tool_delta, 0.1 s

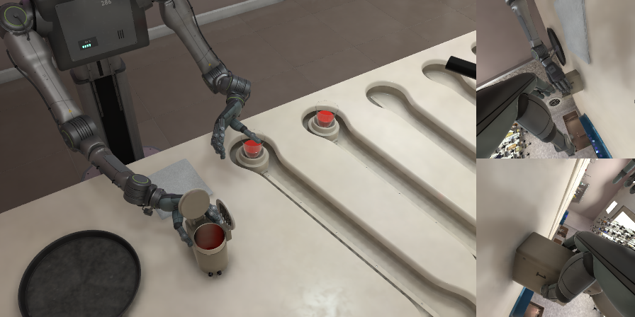R -103 1166 764, 49 22 -84, 86 1 51, 73, tips 22 13 148, 25 103 149, 5 104 149, -15 103 145, -32 105 130. L 9 1089 1059, 48 21 -85, 87 0 50, 114, tips 18 13 147, 25 -122 149, 4 -125 150, -15 -125 145, -32 -119 124. Camera 1251, 0 73 68, 100 0 0

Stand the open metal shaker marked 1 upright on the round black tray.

R471501494500499501485t497534494i500481499m500489499r500495500l500500500 L499500499500500500500t500500500i500498500m500500500r500500500l500496498
